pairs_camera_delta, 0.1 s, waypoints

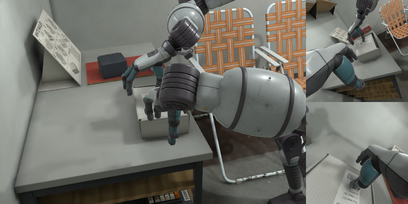R -36 -40 1185, -16 86 48, -98 -8 -18, 76, tips 21 10 153, 30 106 155, 6 107 154. L 29 67 930, 0 77 64, 40 58 -71, 90, tips 22 -3 153, 30 -113 155, 5 -113 154. Base. Camera 1470, -6 -86 -50

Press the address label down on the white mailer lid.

R: position x=-26 y=-5 z=-9 rotation rx=+0.1 ry=-0.1 rz=+0.0 grip=+1 thumb thumb_x=+0 thumb_y=+0 thumb_z=+0 index index_x=+0 index_y=+0 index_z=+0 middle middle_x=+0 middle_y=+0 middle_z=+0 | L: position x=+0 y=+0 z=+0 grip=-1 thumb thumb_x=+0 thumb_y=+0 thumb_z=+0 index index_x=+0 index_y=+0 index_z=+0 middle middle_x=+0 middle_y=+0 middle_z=+0 | base forward=+0 left=+0 turn_left=+0.0
